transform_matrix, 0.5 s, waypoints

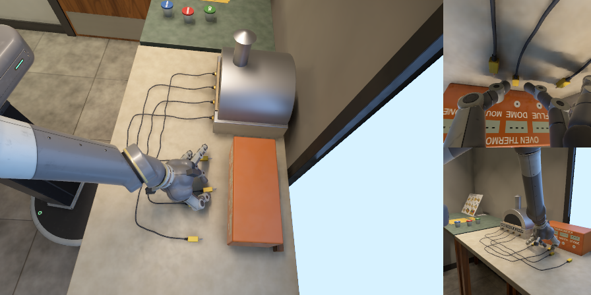R 675 -70 33, 54 19 -82, -32 95 1, 26, tips 0 -26 176, 30 125 157, 0 24 178, -30 124 157. Camera 699 -285 738, 1 46 -89, 99 15 9
matrix: -0.779 -0.320 0.539 0.675 -0.255 0.947 0.193 -0.070 -0.572 0.013 -0.820 0.033; gripper: 0.026; thumb: 0.000 -0.026 0.176; index: 0.030 0.125 0.157; middle: 0.000 0.024 0.178; ring: -0.030 0.124 0.157

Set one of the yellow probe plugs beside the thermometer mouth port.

matrix: -0.779 -0.319 0.539 0.675 -0.254 0.948 0.194 -0.070 -0.573 0.014 -0.820 0.021; gripper: 0.027; thumb: 0.000 -0.025 0.176
